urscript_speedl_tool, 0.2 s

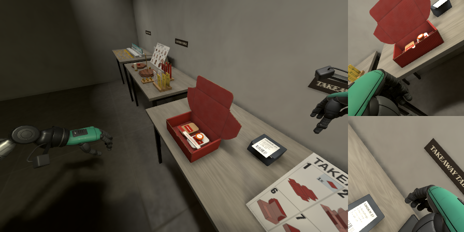R 492 277 314, 0 100 0, 64 0 77, 86, tips 15 -4 124, 21 97 125, 4 97 125, -12 98 122, -28 98 105. L -279 420 295, 13 99 11, -76 17 -62, 21, tips 15 -29 124, 21 -65 125, 4 -65 125, -13 -65 121, -27 -67 109. Base. Head -5 35. Camera 1363, 0 63 77, 100 -1 0

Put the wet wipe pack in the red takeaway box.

speedl(in_tool([-0.163, 0.098, 0.095, 0.00, 0.02, 0.45]), a=5) # right
rq_move(20) # right
set_thumb([0.000, -0.007, 0.000]) # right
set_index([0.000, 0.005, 0.000]) # right
set_middle([0.000, 0.005, 0.000]) # right
set_ring([0.000, 0.005, 0.000]) # right
set_little([0.000, 0.000, 0.000]) # right
speedl(in_tool([0.000, 0.000, 0.000, 0.00, 0.00, 0.00]), a=5) # left
rq_move(200) # left
set_thumb([0.000, 0.000, 0.000]) # left
set_index([0.000, 0.000, 0.000]) # left
set_middle([0.000, 0.000, 0.000]) # left
set_ring([0.000, 0.000, 0.000]) # left
set_little([0.000, 0.000, 0.000]) # left
set_base([0.000, 0.000, 0.00])
set_head([0.00, 0.00])
